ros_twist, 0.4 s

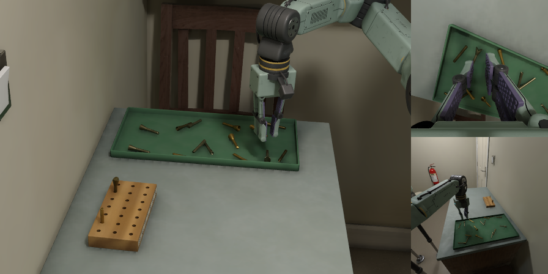R 563 -57 82, 1 -2 -100, 93 37 0, 20. Base. Camera 635 1270 790, 4 -87 -49, -100 -7 4

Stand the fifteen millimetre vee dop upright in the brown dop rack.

twist: {linear: {x: -0.010, y: -0.004, z: -0.039}, angular: {x: 0.00, y: 0.00, z: -0.69}}
gripper: {position: 0.020}
cmd_vel: {linear: {x: 0.000, y: 0.000}, angular: {z: 0.000}}
